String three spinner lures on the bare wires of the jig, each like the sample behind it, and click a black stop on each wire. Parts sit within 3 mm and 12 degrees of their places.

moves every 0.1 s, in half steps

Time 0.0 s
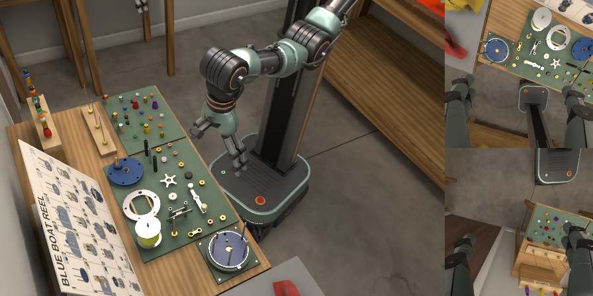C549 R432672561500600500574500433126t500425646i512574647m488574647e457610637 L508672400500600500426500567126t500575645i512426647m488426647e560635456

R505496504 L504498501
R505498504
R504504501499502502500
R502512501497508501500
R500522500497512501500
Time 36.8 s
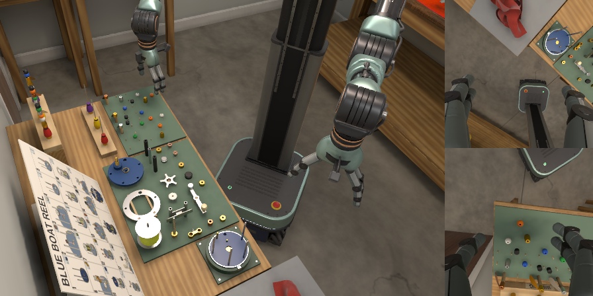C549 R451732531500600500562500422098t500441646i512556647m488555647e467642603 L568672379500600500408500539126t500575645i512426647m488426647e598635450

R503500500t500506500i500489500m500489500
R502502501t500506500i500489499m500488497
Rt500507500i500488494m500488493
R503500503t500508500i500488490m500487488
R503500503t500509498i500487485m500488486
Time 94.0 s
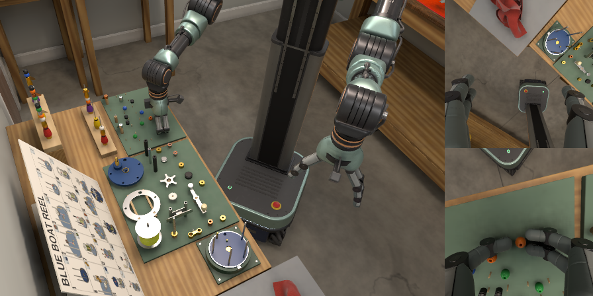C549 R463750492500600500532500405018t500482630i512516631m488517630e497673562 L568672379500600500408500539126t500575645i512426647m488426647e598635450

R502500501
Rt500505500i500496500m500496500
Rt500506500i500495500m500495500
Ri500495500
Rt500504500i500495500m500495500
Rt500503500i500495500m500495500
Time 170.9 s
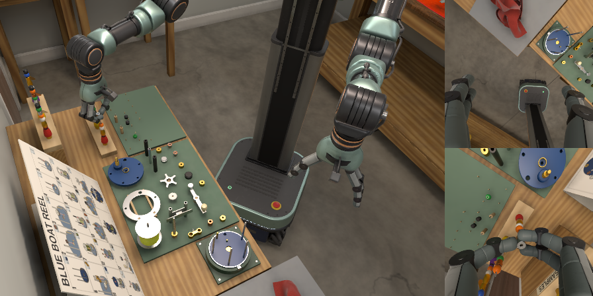C549 R421716467500600500454500411000t500490629i512507630m488508631e469653531 L568672379500600500408500539126t500575645i512426647m488426647e598635450

hold
hold
hold
R502512501
R503528503
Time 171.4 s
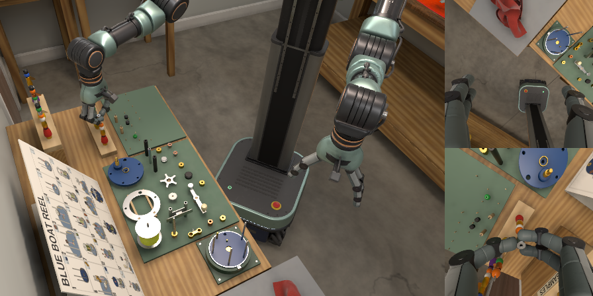C549 R422719467500600500454500411000t500490629i512507630m488508631e469653531 L568672379500600500408500539126t500575645i512426647m488426647e598635450

R503532503
R502522501t500502499m500498499
R502510501t500501500i500499500m500499500
R503502503t500499500i500501500m500501500
Rt500498500i500503500m500502500
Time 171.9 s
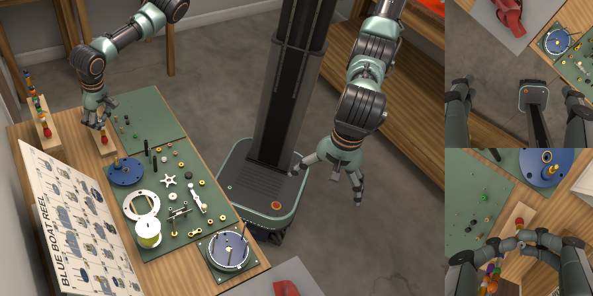C549 R422724467500600500454500411002t500489630i512507630m488509631e470653529 L568672379500600500408500539126t500575645i512426647m488426647e598635450

Rt500496500i500504500m500504500
Rt500495500i500505500m500505500
Rt500494500i500509500m500508500
Rt500497500i500507500m500506500
Rt500498500m500503500
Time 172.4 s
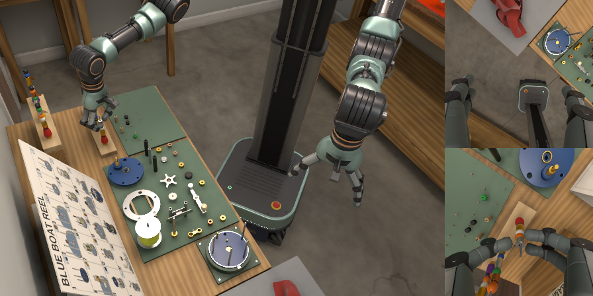C549 R422724467500600500454500411017t500483630i512516630m488516631e470653529 L568672379500600500408500539126t500575645i512426647m488426647e598635450

hold
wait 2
R508478499
R518462494500498500500
R536466486500490500500
R550482482500482500500
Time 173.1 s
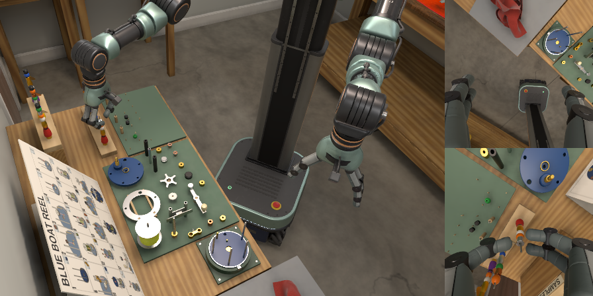C549 R425719465500600500456500410018t500482630i512517630m488517631e472655530 L568672379500600500408500539126t500575645i512426647m488426647e598635450

R552502492500466500500
R543516506500452500500
R535526517500444500500
R530530523500442500500
R523530528500444500500
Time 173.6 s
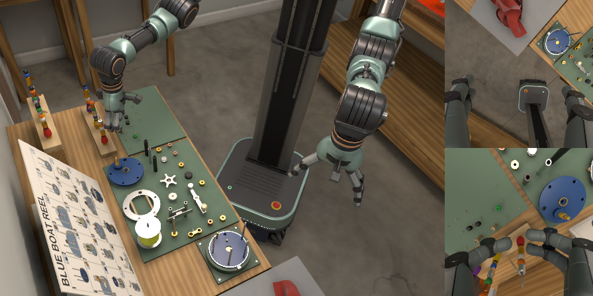C549 R435723466500600500497500400018t500482630i512517630m488517631e478661535 L568672379500600500408500539126t500575645i512426647m488426647e598635450

R522532530500442500500
R520532528500442500500
R519530527500444500500
R518530529500444500500
R518532531500442500500
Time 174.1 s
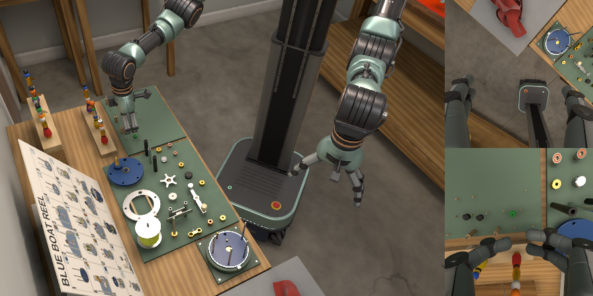C549 R440732473500600500547500412018t500482630i512517630m488517631e481665542 L568672379500600500408500539126t500575645i512426647m488426647e598635450

R518528529500442500500
R516524524500446500500
R511514515500466500500
hold
R502498501
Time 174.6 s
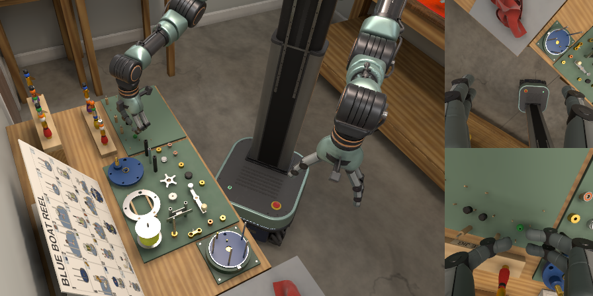C549 R443737478500600500575500434018t500482630i512517630m488517631e483667547 L568672379500600500408500539126t500575645i512426647m488426647e598635450

R502498501
hold
hold
R502518501
R502538501
R503548503
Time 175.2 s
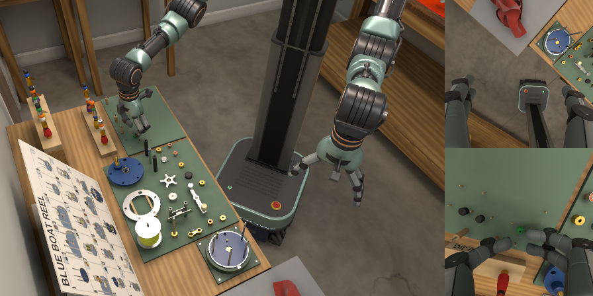C549 R443742478500600500575500434018t500482630i512517630m488517631e483667545 L568672379500600500408500539126t500575645i512426647m488426647e598635450

R502546501
R502536501
R502524501
R503510503
hold
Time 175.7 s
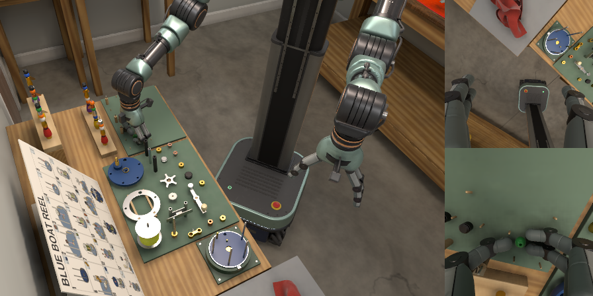C549 R443750478500600500575500434017t500482630i512517630m488516631e484666542 L568672379500600500408500539126t500575645i512426647m488426647e598635450

hold
Rt500506500i500496500m500495500
Ri500495500
Rt500506500m500495500
Rt500504500i500495500m500495500
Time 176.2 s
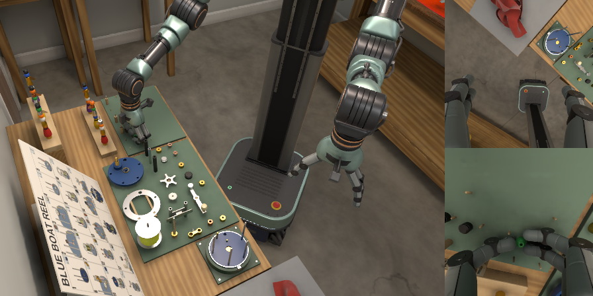C549 R443750478500600500575500434008t500488630i512513630m488512631e484666542 L568672379500600500408500539126t500575645i512426647m488426647e598635450

Rt500503500i500495500m500495500
Rt500498500i500499500m500499500
Rt500500498i500499499m500499499
Rt500502497i500499498m500498498
hold
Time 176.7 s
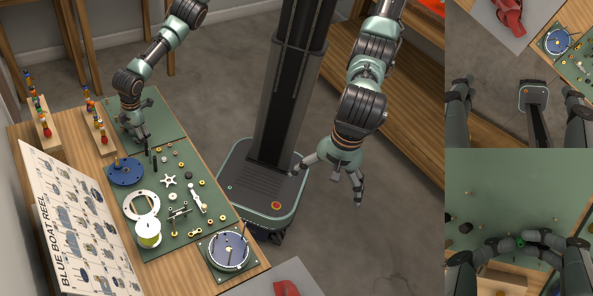C549 R443750478500600500575500434006t500488629i512511630m488510631e484666542 L568672379500600500408500539126t500575645i512426647m488426647e598635450

Rt500503499i500498499m500497499
hold
R500498500
hold
Ri500497499
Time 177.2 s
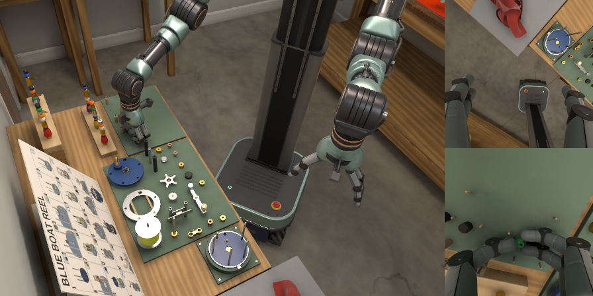C549 R443750478500600500575500434005t500489629i512511630m488509631e484666542 L568672379500600500408500539126t500575645i512426647m488426647e598635450

hold
hold
R500478503
R497456500
R487434494
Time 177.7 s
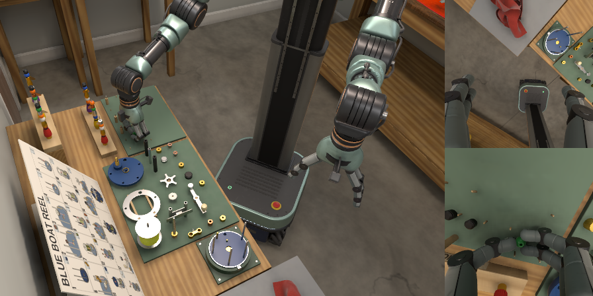C549 R443746478500600500575500434004t500488629i512510630m488509631e484667543 L568672379500600500408500539126t500575645i512426647m488426647e598635450

R476422487
R465412483
R460412481
R455412479
R452416476
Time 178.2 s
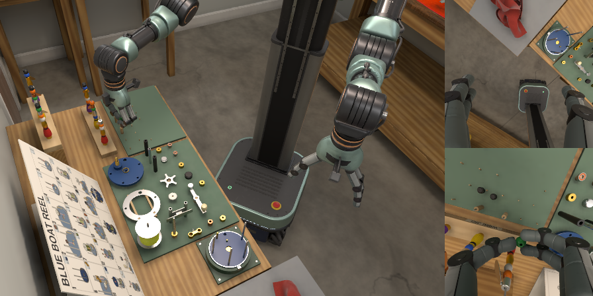C549 R433725473500600500575500434004t500488629i512510630m488509631e476662541 L568672379500600500408500539126t500575645i512426647m488426647e598635450

R450430475
R450448475
R457470479
R468486485
R482496493
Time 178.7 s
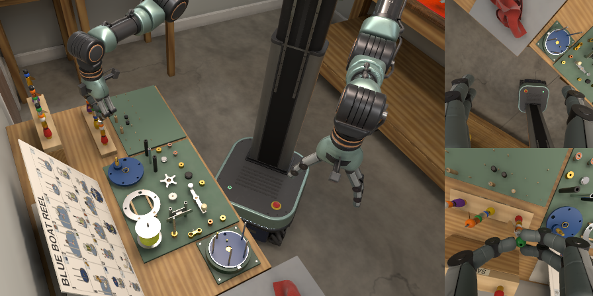C549 R421714467500600500575500434004t500488629i512510630m488509631e469653532 L568672379500600500408500539126t500575645i512426647m488426647e598635450

hold
hold
hold
hold
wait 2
R503498503
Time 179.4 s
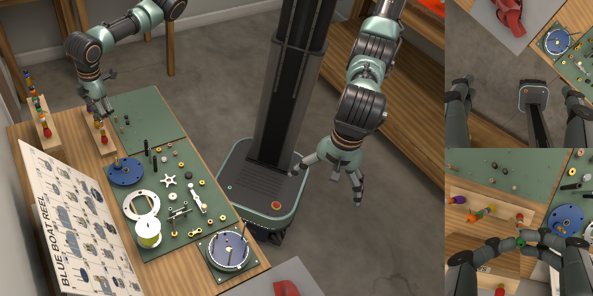C549 R421714467500600500575500434004t500488629i512510630m488509631e468653531 L568672379500600500408500539126t500575645i512426647m488426647e598635450

hold
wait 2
R503500503
R503502503t500503498i500499500
R504504501
R503504500
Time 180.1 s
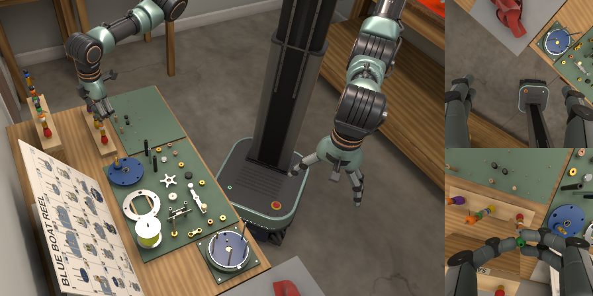C549 R421715467500600500575500434004t500489629i512510630m488509631e469653531 L568672379500600500408500539126t500575645i512426647m488426647e598635450

R502506501
R502506501
R503504503
hold
hold
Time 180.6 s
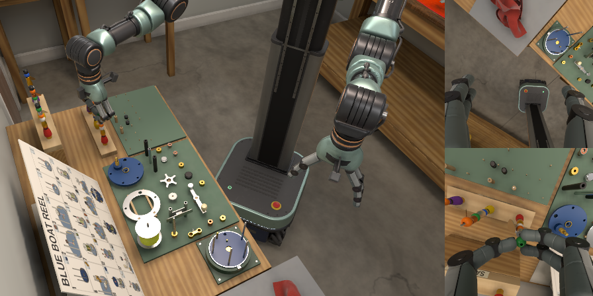C549 R421717467500600500575500434004t500489629i512510631m488509631e469653531 L568672379500600500408500539126t500575645i512426647m488426647e598635450

hold
R502506501
R502514501
R503514503
R503510503t500502499
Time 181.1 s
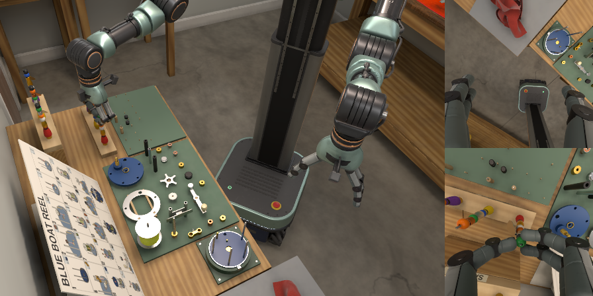C549 R421719467500600500575500434004t500489629i512510631m488509631e469653530 L568672379500600500408500539126t500575645i512426647m488426647e598635450

Rt500501500i500499500m500499500
Rt500499500i500501500m500501500
Rt500498500i500502500m500502500
Rt500496500i500504500m500504500
R502498501t500495500i500505500m500505500
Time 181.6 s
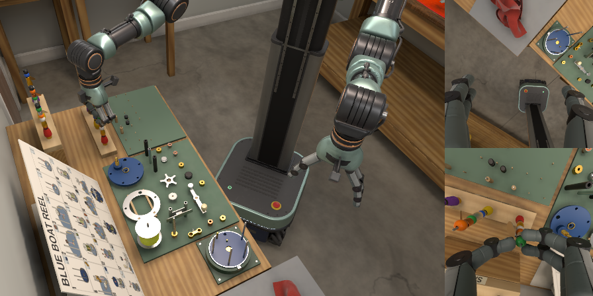C549 R421720467500600500575500434008t500487629i512512631m488511631e469653530 L568672379500600500408500539126t500575645i512426647m488426647e598635450

Ri500505500m500506500
Ri500503500
hold
hold
hold
hold
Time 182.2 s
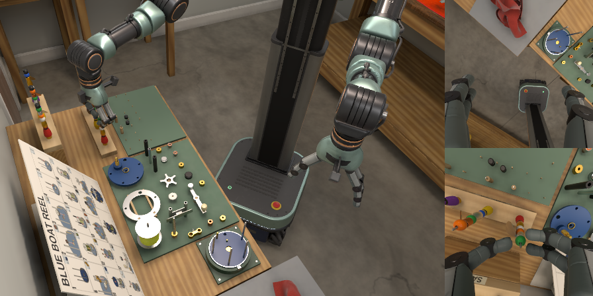C549 R421720467500600500575500434017t500483629i512517631m488517631e469653530 L568672379500600500408500539126t500575645i512426647m488426647e598635450

R509484511
R520474523
R530488542
R535516557
R537544570
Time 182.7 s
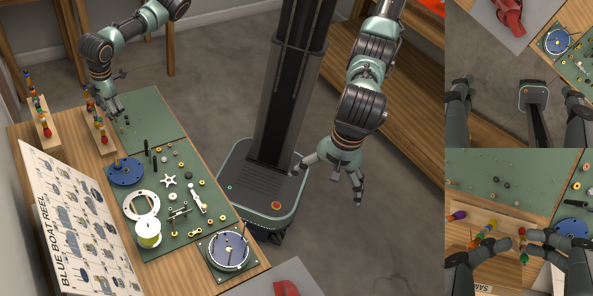C549 R427720476500600500575500434017t500483629i512517631m488517631e471658541 L568672379500600500408500539126t500575645i512426647m488426647e598635450

R537562577
R534568577
R527562566
R522552554
R517534539
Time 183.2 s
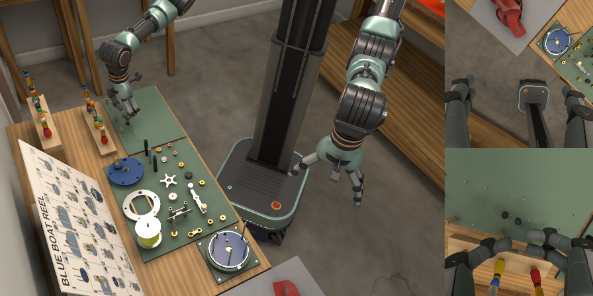C549 R434736492500600500575500434017t500483629i512517631m488517631e475664559 L568672379500600500408500539126t500575645i512426647m488426647e598635450

R510516519
hold
R502498501
hold
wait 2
R500518503
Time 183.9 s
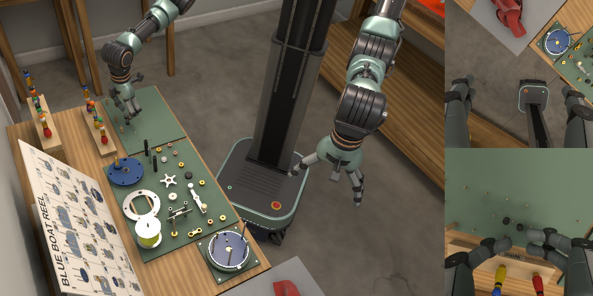C549 R434738494500600500575500434017t500483629i512517631m488517631e476664561 L568672379500600500408500539126t500575645i512426647m488426647e598635450

R500538503
R502548501
R503544500
R503536503
R503522500
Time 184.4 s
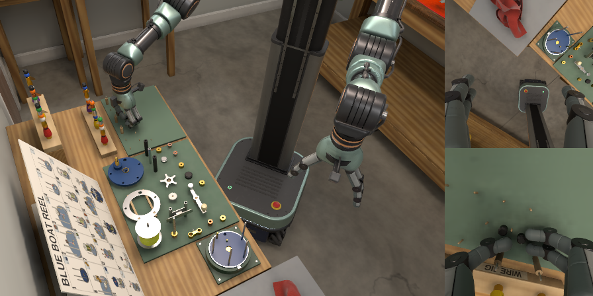C549 R434749494500600500575500434017t500483629i512517631m488517631e478666556 L568672379500600500408500539126t500575645i512426647m488426647e598635450

R503510500
hold
hold
Rt500505501i500496500m500496500
Rt500506501i500495500m500495500
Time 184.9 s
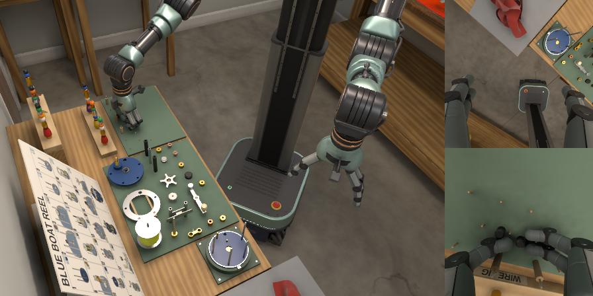C549 R434750494500600500575500434014t500485630i512515631m488515631e478666556 L568672379500600500408500539126t500575645i512426647m488426647e598635450

Ri500495500m500495500
Rt500504500i500495500m500495500
Rt500503500i500495500m500495500
Rt500503500i500495500m500495500
Rt500498500i500495500m500499500
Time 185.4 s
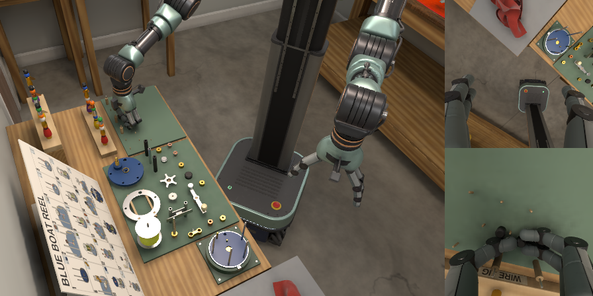C549 R434750494500600500575500434003t500489630i512509631m488510631e478666556 L568672379500600500408500539126t500575645i512426647m488426647e598635450

Rt500500499i500499499m500499499
Rt500502498i500499498m500498498
R500496503t500504497i500499498m500497498
R502480501t500504498
R497458500
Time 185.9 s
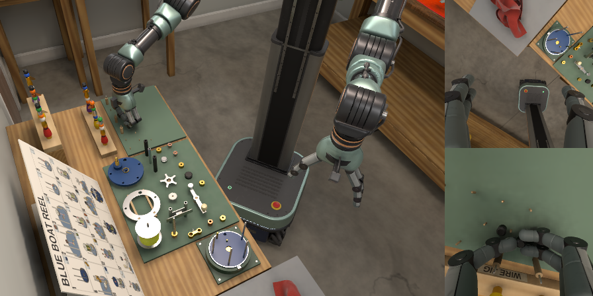C549 R434748494500600500575500434003t500489629i512508630m488509630e478666556 L568672379500600500408500539126t500575645i512426647m488426647e598635450

R487436497i500498499
R475418489
R465412485
R459410483
R455414482
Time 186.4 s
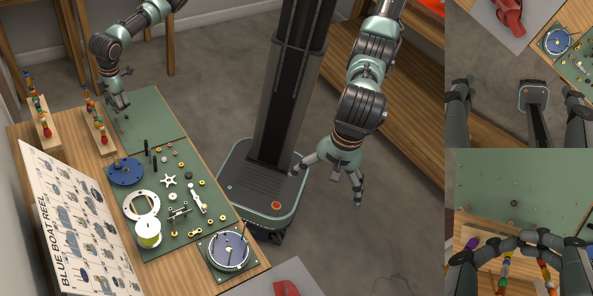C549 R426727491500600500575500434002t500490629i512508630m488509630e471661558 L568672379500600500408500539126t500575645i512426647m488426647e598635450

R452416479
R449430479
R449448479
R458470482
R468486485
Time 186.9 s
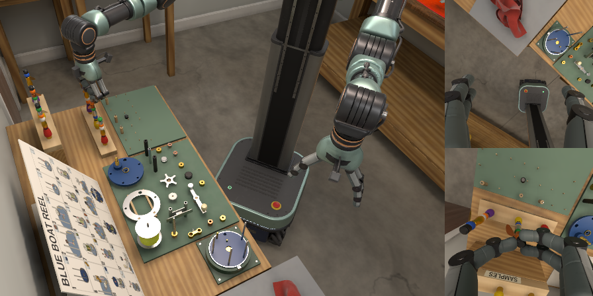C549 R413714485501600500575500434002t500490629i512508630m488509630e462654549 L568672379500600500408500539126t500575645i512426647m488426647e598635450

R484498494
R496498499
hold
hold
R503500503
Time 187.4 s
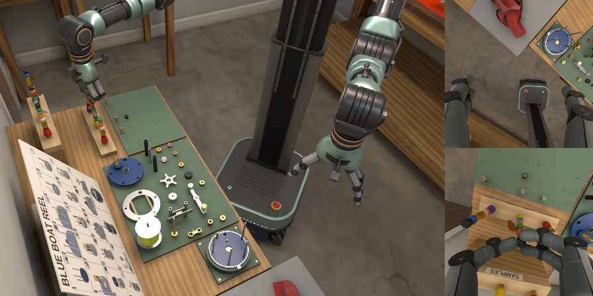C549 R411714484500600500575500434002t500490629i512508630m488509630e462653547 L568672379500600500408500539126t500575645i512426647m488426647e598635450

R502504501
R502504501
R503504500
R503504503
R503506503
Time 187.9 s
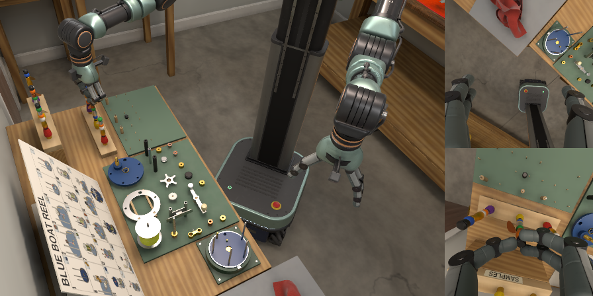C549 R411716484500600500575500434002t500490629i512508630m488509630e462653546 L568672379500600500408500539126t500575645i512426647m488426647e598635450

hold
hold
hold
R503500503
R503504503
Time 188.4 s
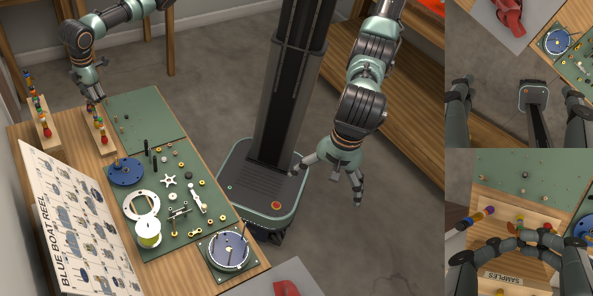C549 R411717484500600500575500434002t500490629i512508630m488509630e462653546 L568672379500600500408500539126t500575645i512426647m488426647e598635450

R503504503
R503502503t500502499
hold
hold
R503498503
R503494503
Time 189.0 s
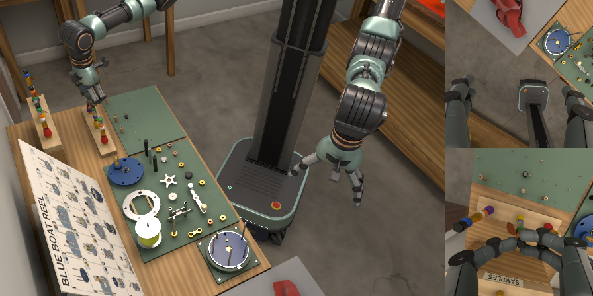C549 R411717484500600500575500434002t500490629i512508630m488509630e462653546 L568672379500600500408500539126t500575645i512426647m488426647e598635450

R503492503
R503492503
R503492503
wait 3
Rt500500499i500500499m500499499
Rt500496500i500505500m500504500
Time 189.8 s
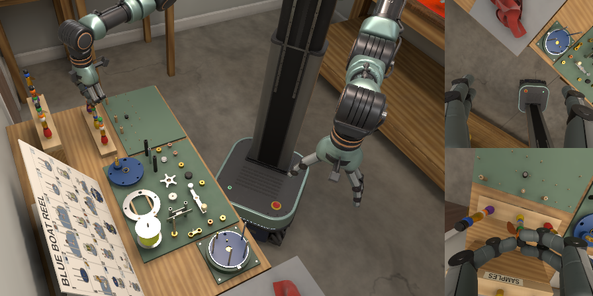C549 R411717484500600500575500434003t500489629i512509630m488509631e462653546 L568672379500600500408500539126t500575645i512426647m488426647e598635450

Rt500493501i500508501m500507500
Ri500508501m500507500
R504498501t500496500
Ri500502500m500502500
hold
hold
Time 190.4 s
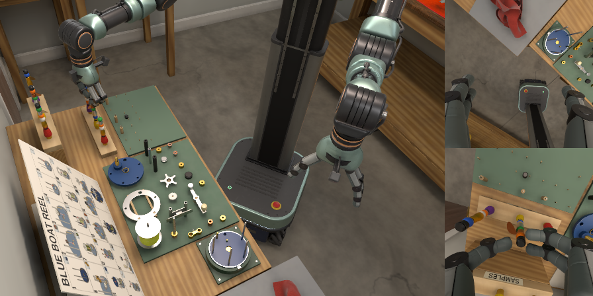C549 R411717484500600500575500434017t500482629i512517631m488517631e462653546 L568672379500600500408500539126t500575645i512426647m488426647e598635450

hold
R511490509
R521486518
R542500534
R561520548
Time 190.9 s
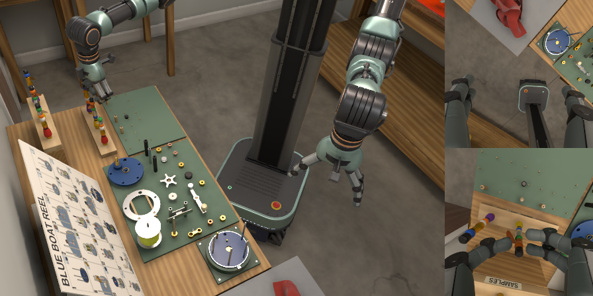C549 R417717489500600500575500434017t500482629i512517631m488517631e463655552 L568672379500600500408500539126t500575645i512426647m488426647e598635450

R574542559
R571554556
R557566544
R542570531
R522562517
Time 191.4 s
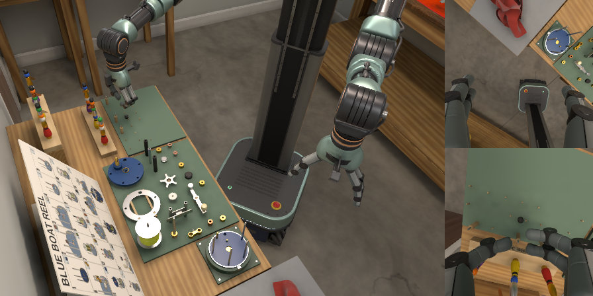C549 R431733501500600500575500434017t500482629i512517631m488517631e471661568 L568672379500600500408500539126t500575645i512426647m488426647e598635450

R512546508
R503522503
hold
R502498501
hold
R503500503
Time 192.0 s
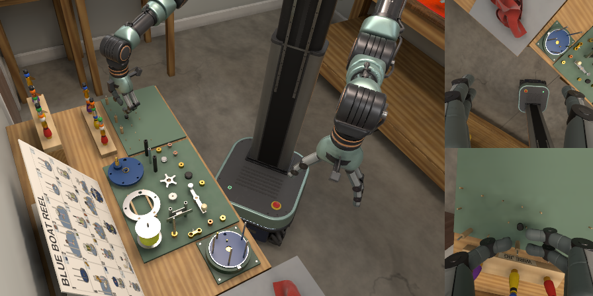C549 R432738501500600500575500434017t500482629i512517631m488517631e473662568 L568672379500600500408500539126t500575645i512426647m488426647e598635450

R503516503
R503536503
R503546503
R503546503
R502536501
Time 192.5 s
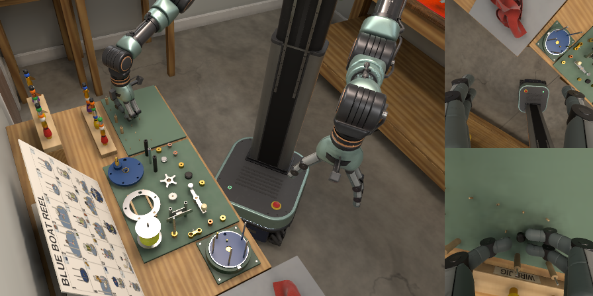C549 R432748501500600500575500434017t500482629i512517631m488517631e476664564 L568672379500600500408500539126t500575645i512426647m488426647e598635450

R502524501
R502510501
hold
hold
Rt500506500i500495500m500495500
hold
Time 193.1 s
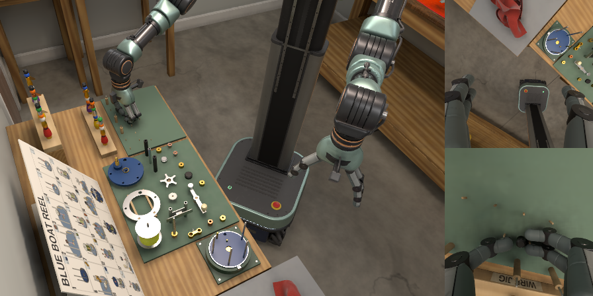C549 R432750501500600500575500434013t500485629i512515631m488515631e477665562 L568672379500600500408500539126t500575645i512426647m488426647e598635450

Ri500495500m500495500
Rt500503500i500495500m500495500
Rt500503500i500495500m500495500
Ri500495500m500495500
Rt500498500i500495500m500500499
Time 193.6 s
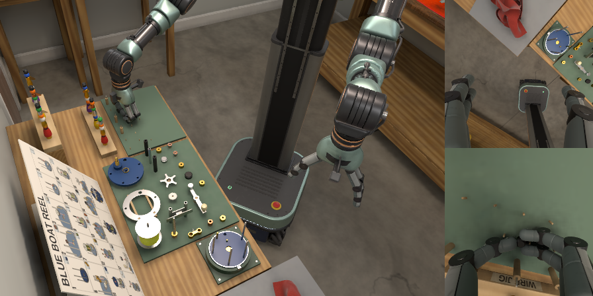C549 R432750501500600500575500434003t500489630i512509631m488509631e477665562 L568672379500600500408500539126t500575645i512426647m488426647e598635450

R502488501t500500499i500499499m500499499
R501466498t500503497i500499498m500498498
R498442485t500504498i500500499m500498499
R493422462t500503499
R489412443
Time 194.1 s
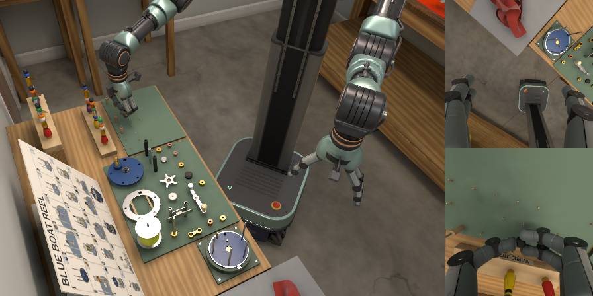C549 R431737496500600500575500434003t500489629i512509631m488509630e474663563 L568672379500600500408500539126t500575645i512426647m488426647e598635450

R487412430
R488412426i500498499
R488414426
R481422425
R475438425
